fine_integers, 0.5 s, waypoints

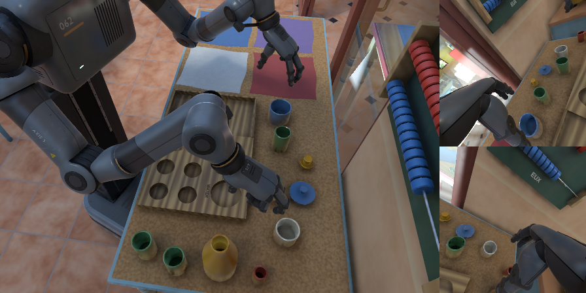R 639 -131 234, 0 0 -100, 99 14 0, 86, tips 17 -5 123, 28 98 125, 6 98 125, -13 40 67. L 515 274 221, -1 0 -100, -100 9 1, 96, tips 17 9 123, 29 -103 124, 6 -103 125, -13 -40 67. Base. Camera 719 -433 836, -29 51 -81, 87 49 0
63860,-13089,23416,20642,23667,-73,8612,1690,-464,12339,2828,9824,12494,560,9774,12453,-1310,4015,6663,51485,27352,22118,21087,-23146,-129,9577,1686,939,12297,2874,-10282,12433,560,-10293,12477,-1308,-4009,6701,0,0,0

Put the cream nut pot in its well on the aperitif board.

71290,-9051,16121,19560,24483,-21,8604,1689,-459,12308,2824,9874,12471,560,9754,12452,-1308,3989,6723,54074,30158,14601,20568,-23637,-149,9559,1695,1009,12310,2906,-10401,12448,560,-10299,12506,-1310,-4008,6711,8,0,2
